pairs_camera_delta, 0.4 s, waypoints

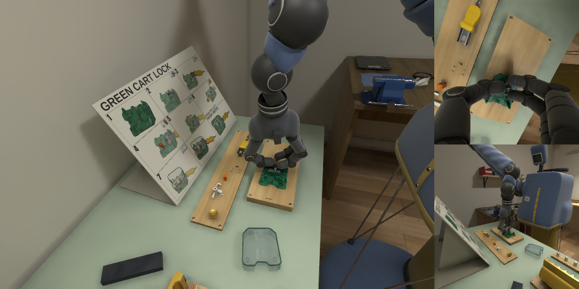R 153 50 614, 20 70 69, 98 -15 -12, 3, tips 0 -13 158, 15 12 160, -15 13 160. Camera 475, -8 -78 -62

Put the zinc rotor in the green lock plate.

position x=-20 y=-32 z=+15 rotation rx=-5.0 ry=+3.5 rz=+5.6 grip=-1 thumb thumb_x=+0 thumb_y=+0 thumb_z=+0 index index_x=+0 index_y=+0 index_z=+0 middle middle_x=+0 middle_y=+0 middle_z=+0
